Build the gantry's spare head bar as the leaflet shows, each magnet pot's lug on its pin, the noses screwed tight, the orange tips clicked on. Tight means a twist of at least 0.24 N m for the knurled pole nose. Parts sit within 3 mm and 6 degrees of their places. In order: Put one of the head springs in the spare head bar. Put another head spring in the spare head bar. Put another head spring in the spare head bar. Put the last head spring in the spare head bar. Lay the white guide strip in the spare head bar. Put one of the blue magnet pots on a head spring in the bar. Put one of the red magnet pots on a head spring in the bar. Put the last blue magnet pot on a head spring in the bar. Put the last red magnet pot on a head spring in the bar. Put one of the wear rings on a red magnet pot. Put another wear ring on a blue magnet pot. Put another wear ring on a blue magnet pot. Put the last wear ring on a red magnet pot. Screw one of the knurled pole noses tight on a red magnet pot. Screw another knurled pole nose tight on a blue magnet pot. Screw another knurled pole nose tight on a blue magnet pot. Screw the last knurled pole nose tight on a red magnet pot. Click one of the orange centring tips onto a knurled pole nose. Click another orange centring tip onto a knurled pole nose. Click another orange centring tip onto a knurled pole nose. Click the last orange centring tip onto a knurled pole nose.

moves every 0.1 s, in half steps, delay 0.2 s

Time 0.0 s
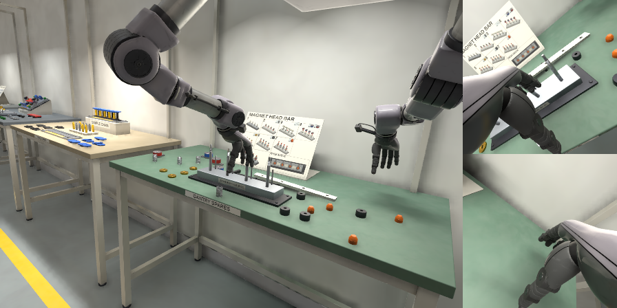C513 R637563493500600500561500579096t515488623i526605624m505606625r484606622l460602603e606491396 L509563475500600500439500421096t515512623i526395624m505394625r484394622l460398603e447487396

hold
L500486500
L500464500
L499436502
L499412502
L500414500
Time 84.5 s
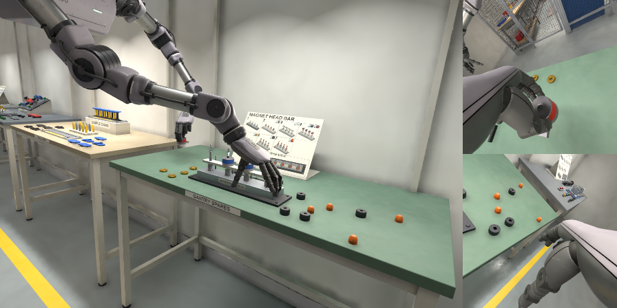C513 R518563427500600500595500470096t515488623i526605624m505606625r484606622l460602603e416491423 L444560582499600501514499599039t514480624i523426625m505425625r488458556l472460551e413441605

L578458398
L573456390
L570456388
L564458385
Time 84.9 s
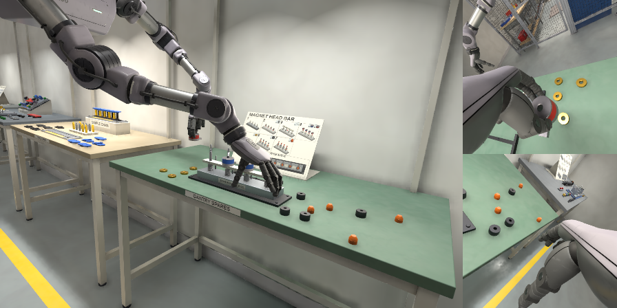C513 R518563427500600500595500470096t515488623i526605624m505606625r484606622l460602603e416491423 L461551562499600501514500599039t515480624i523426625m505425625r488457556l472460551e411449603

L562464385
L560478389
L554496402
L535516432
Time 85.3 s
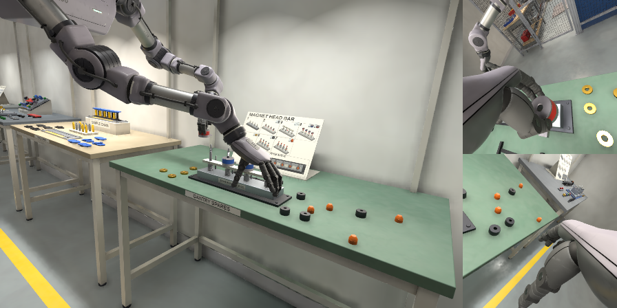C513 R518563427500600500595500470096t515488623i526605624m505606625r484606622l460602603e416491423 L474543539500600500514500599039t515480624i523426625m505425625r488457556l472460551e409477589

L517526466500502500500
L503520492
hold
hold
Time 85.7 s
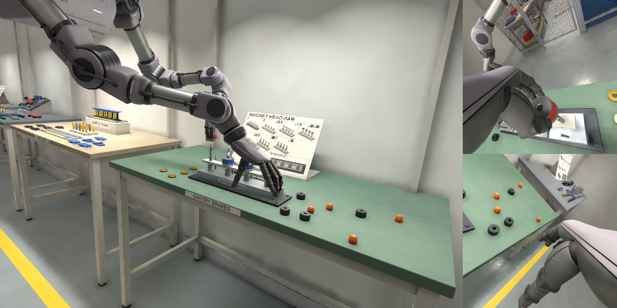C513 R518563427500600500595500470096t515488623i526605624m505606625r484606622l460602603e416491423 L481546527499600500514500599039t515480624i523426625m505425625r488457556l472460551e411492574

hold
hold
L501506503
L501514503501498498500
L499524502
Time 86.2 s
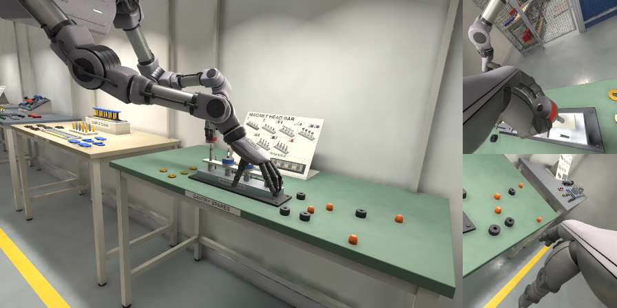C513 R518563427500600500595500470096t515488623i526605624m505606625r484606622l460602603e416491423 L480547527500600500515500599039t515480624i523426625m505425625r488457556l472460551e411492574

L500532500
L500552500
L500566500
L498558499
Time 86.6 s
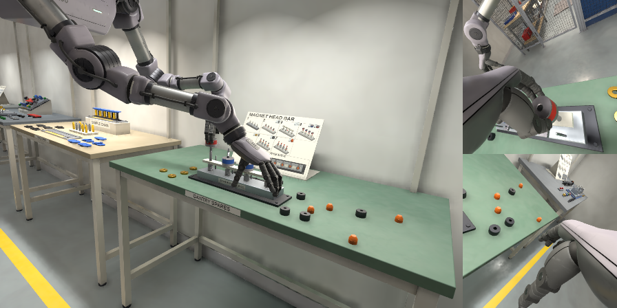C513 R518563427500600500595500470096t515488623i526605624m505606625r484606622l460602603e416491423 L480553527500600501514499599039t515480624i523426625m505425625r488457556l472460551e410495569

L502542501500500500500t504472492i499514497m500514496
L502528501t501490498i500505499m500505499
L500522500t499500500i500499500m500499500
L500512500t499501500
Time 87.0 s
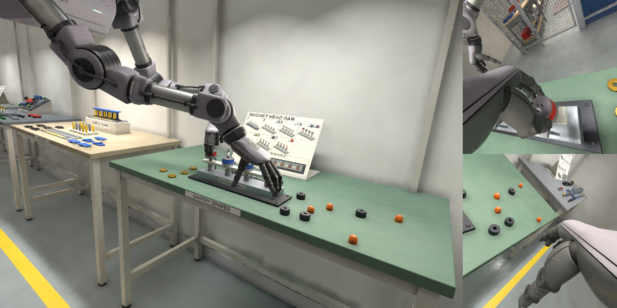C513 R518563427500600500595500470096t515488623i526605624m505606625r484606622l460602603e416491423 L480564527500600500514500599039t515480624i523425625m505425625r488457556l472460551e410499563

Lm500499500
Lt500500499i500499500
Lt500502500i500497500m500497500
Lt500507500i501493500m500493500r500501503l500501502
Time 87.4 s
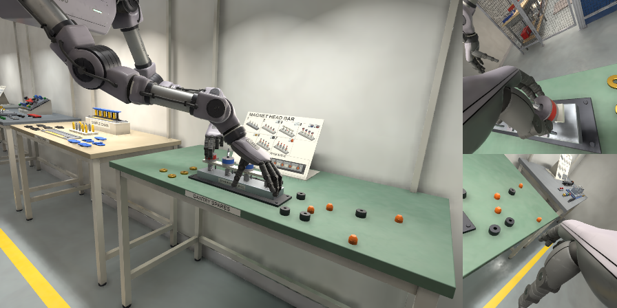C513 R518563427500600500595500470096t515488623i526605624m505606625r484606622l460602603e416491423 L480566527500600500514500599044t515483624i523423625m505423626r488457556l472460551e410500562

Lt500509500i501492500m500492500r500502506l501502505
Lt500505500i500496500m500496500r500502508l501502506
L500496500i500499500m500500499r500501506l500502505
L500478500t500499500i500502500m500502500r500500504l500501504
L499452502
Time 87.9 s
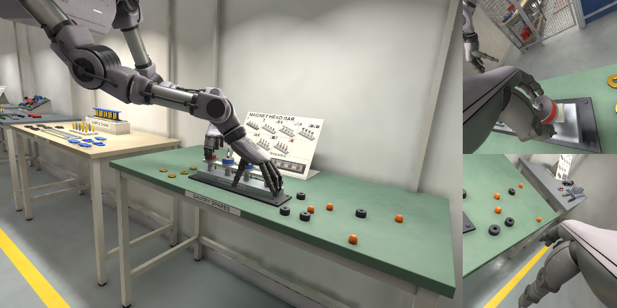C513 R518563427500600500595500470096t515488623i526605624m505606625r484606622l460602603e416491423 L480566527500600500514500599059t515490624i524416625m505416626r489460562l473462556e410500562

L497416505r500500502
L488394509l500500501
L463410526
L437440541
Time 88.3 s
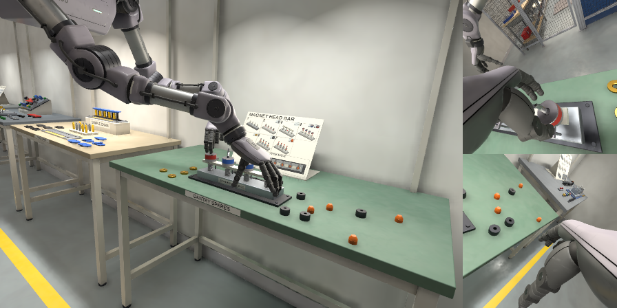C513 R518563427500600500595500470096t515488623i526605624m505606625r484606622l460602603e416491423 L480554528500600501514499599056t515489624i524418625m505418626r489460566l473463559e409493573

L434470539
L453488527
L477498511
hold
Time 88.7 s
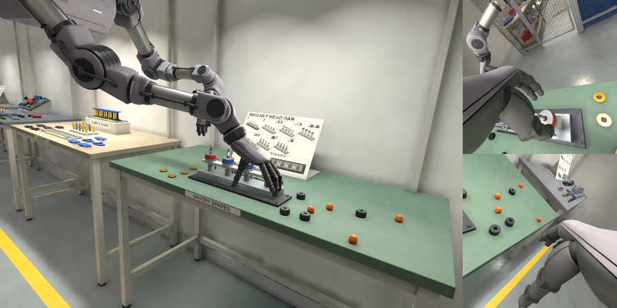C513 R518563428500600500595500470096t515488623i526605624m505606625r484606622l460602603e416491423 L469543535500600501514499599056t515489624i524418625m505418626r489460566l473463560e405472593

hold
L500500500
hold
Lt500502501i500497501m500505498
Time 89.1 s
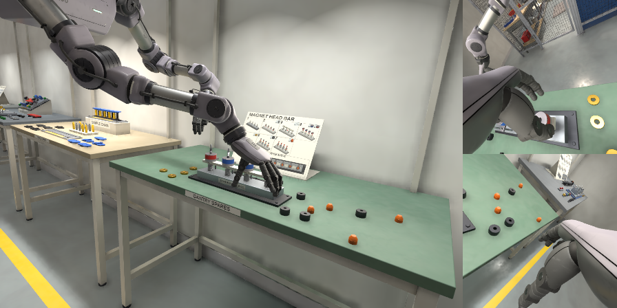C513 R518563427500600500595500470096t515488623i526605624m505606625r484606622l460602603e416491423 L467543535500600500514500599056t515489624i524418625m505418626r489460566l473463560e405470595

Lt500509501i501489501m500519489
Lt500517500i501485501m500532471
Lt500519498i501485499m500531458
Lt500514498i501488498m500517465
Lm500506479
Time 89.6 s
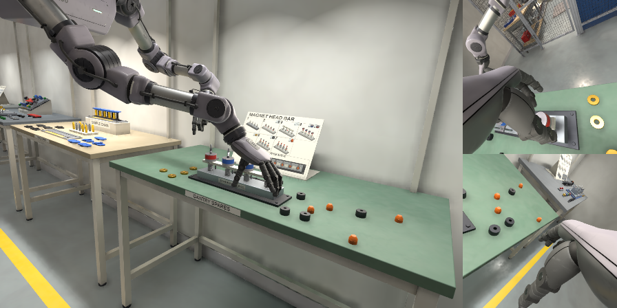C513 R518563427500600500595500470096t515488623i526605624m505606625r484606622l460602603e416491423 L467543535500600500514500599063t515505624i525402626m505450596r489460566l473463560e405470595

Lm500501491
Lm500501496
hold
L492508505t500497501i499506501
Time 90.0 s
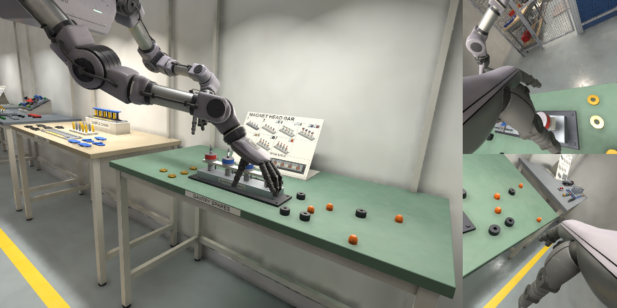C513 R518563427500600500595500470096t515488623i526605624m505606625r484606622l460602603e416491423 L467543535500600500514500599071t514512623i526395625m505456575r489460566l473463560e405470595

L479522508t500494501i499509501
L458542514t501491501i499511501
L436564519t500490500i499510499
L420582526t500490499i499510495
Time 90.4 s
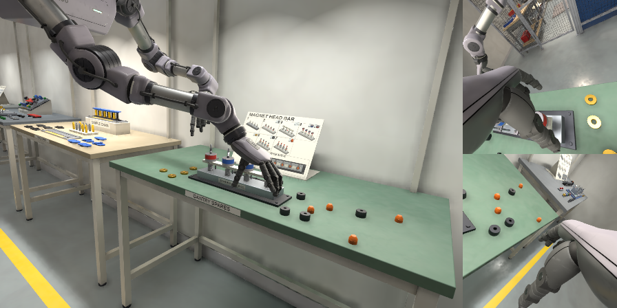C513 R518563427500600500595500470096t515488623i526605624m505606625r484606622l460602603e416491423 L463547537500600500514500599060t515506624i525404626m505456574r489460566l473463560e402470595

L412588528t500489493i499510490
L409592528t500489489i499510487
L409590528t501490485i500504493
L418584527t500496494i500504494
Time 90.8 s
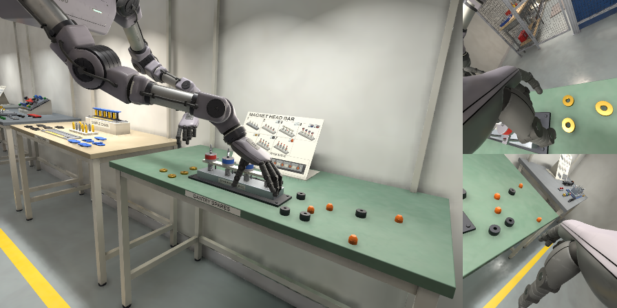C513 R518563427500600500595500470096t515488623i526605624m505606625r484606622l460602603e416491423 L446565542500600500514500599038t515491618i524419616m505457574r489460566l473463560e389474592

L423578525t500496495
L438564520t500495501i500506498m500500499r500500499l500500499
L456544515500498500500t500499498i500500499m500499500r500501500l500499500
L476524509t500497499i500503499m500500499
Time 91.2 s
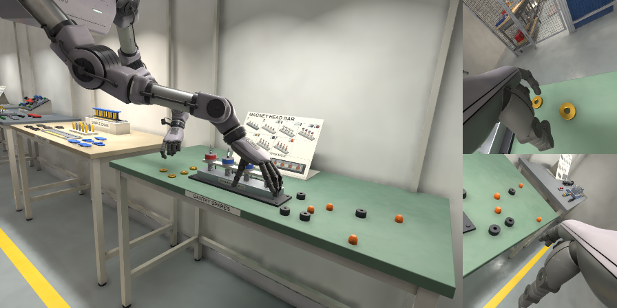C513 R518563427500600500595500470096t515488623i526605624m505606625r484606622l460602603e416491423 L430581547500600500514500599029t516484610i524424610m505457574r489460566l473463559e378480586

Lt500501498i500499499m500500501l500500501
Li500499500
Lr500499500
L500500500
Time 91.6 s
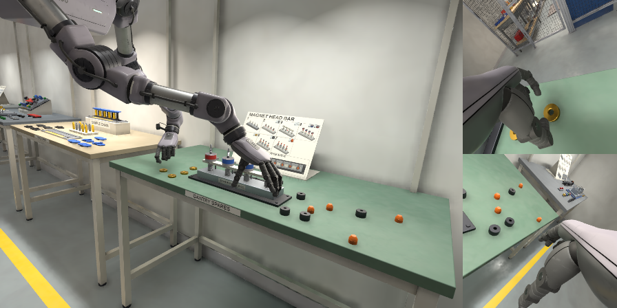C513 R518563427500600500595500470096t515488623i526605624m505606625r484606622l460602603e416491423 L427584548500600500513500599028t516483609i524424609m505456574r489461566l473462560e376481585

L500512500
L501534498
L501548498
L499546497
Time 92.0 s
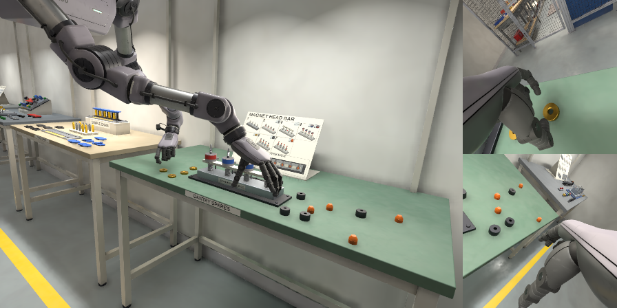C513 R518563427500600500595500470096t515488623i526605624m505606625r484606622l460602603e416491423 L427587548500600500513500599029t516484608i524424610m505456575r489460566l473462560e376483582

L498536499t500497500i500503500
L500526500t500494500i499507500
L500516500t500493500
L500506500i500505500
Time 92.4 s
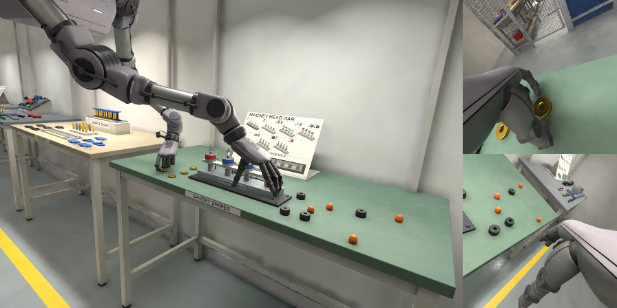C513 R518563427500600500595500470096t515488623i526605624m505606625r484606622l460602603e416491423 L427595548500600500513500599025t516481608i523427610m505456575r489460566l473462560e377489576

Li500504500
Lt500501500i500501500m500500499l500500499
Lt500498499i500504499m500500498r500500498l500500498
Lt500495499i499506498m500500497r500500497l500500497
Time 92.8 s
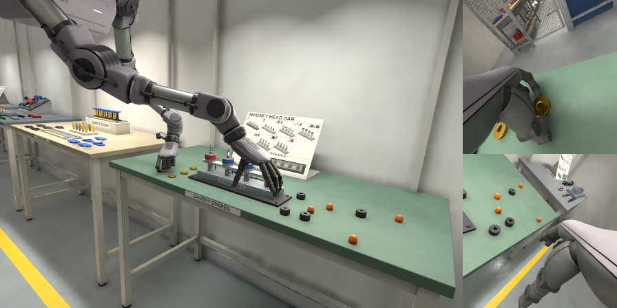C513 R518563427500600500595500470096t515488623i526605624m505606625r484606622l460602603e416491423 L427595548500600500513500599020t516478608i523431609m505456575r489460566l473462560e377490576

L499500502t501494499m500500497
L502488501t501492499i500508498m500500497r500500497l500500498
L506468499m500500497r500500497l500500498
L524440491t501492498i499508498m500500497l500500498
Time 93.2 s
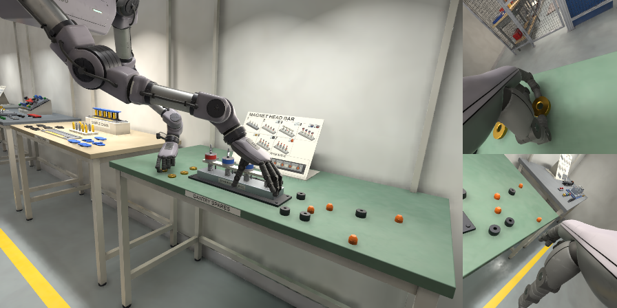C513 R518563427500600500595500470096t515488623i526605624m505606625r484606622l460602603e416491423 L427594548500600500513500599018t515477608i523432609m505456571r489460563l473462557e377489576

L550416479t501491498m500500497r500500497l500500498
L578406469
L597408461i499508497m500500497r500499497l500499498
L604416458
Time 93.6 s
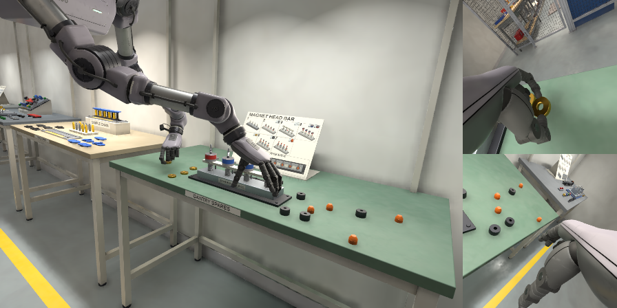C513 R518563427500600500595500470096t515488623i526605624m505606625r484606622l460602603e416491423 L437579544500600500513500599017t514477608i523433609m505456567r489459559l473462554e380483584

L609418457m500500497r500499498l500499498
L611420458
L609424457
L606434458m500499499r500499499l500499499
